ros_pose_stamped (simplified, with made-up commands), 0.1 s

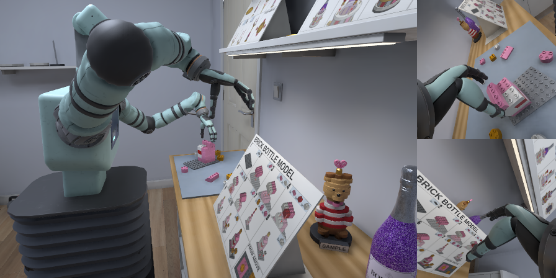R 413 -265 383, 16 -27 -95, 93 -27 23, 81, tips 13 -10 103, 18 89 104, 3 89 105. L 472 339 133, 0 0 -100, -44 90 0, 74, tips 12 4 105, 18 -82 105, 4 -83 105. Base. Camera 228 -883 504, 19 94 -29, 98 -20 -2
right_pose: {position: {x: 0.4130, y: -0.2645, z: 0.3832}, orientation: {x: 0.797, y: 0.583, z: -0.016, w: 0.159}}
right_gripper: {position: 0.0806}
right_thumb: {thumb_x: 0.0127, thumb_y: -0.0103, thumb_z: 0.1033}
right_index: {index_x: 0.0178, index_y: 0.0890, index_z: 0.1043}
right_middle: {middle_x: 0.0034, middle_y: 0.0895, middle_z: 0.1053}
left_pose: {position: {x: 0.4722, y: 0.3387, z: 0.1331}, orientation: {x: -0.228, y: 0.974, z: 0.001, w: 0.001}}
left_gripper: {position: 0.0737}
left_thumb: {thumb_x: 0.0125, thumb_y: 0.0038, thumb_z: 0.1047}
left_index: {index_x: 0.0182, index_y: -0.0824, index_z: 0.1054}
left_middle: {middle_x: 0.0036, middle_y: -0.0826, middle_z: 0.1052}
base: {forward: 0.0000, left: 0.0000, turn_left: 0.000}

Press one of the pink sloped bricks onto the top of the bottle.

right_pose: {position: {x: 0.4130, y: -0.2647, z: 0.3832}, orientation: {x: 0.797, y: 0.583, z: -0.016, w: 0.160}}
right_thumb: {thumb_x: 0.0126, thumb_y: -0.0102, thumb_z: 0.1033}
left_pose: {position: {x: 0.4727, y: 0.3383, z: 0.1335}, orientation: {x: -0.245, y: 0.969, z: 0.001, w: 0.000}}
left_gripper: {position: 0.0666}
left_thumb: {thumb_x: 0.0125, thumb_y: -0.0012, thumb_z: 0.1047}
left_index: {index_x: 0.0172, index_y: -0.0774, index_z: 0.1054}
left_middle: {middle_x: 0.0036, middle_y: -0.0766, middle_z: 0.1052}
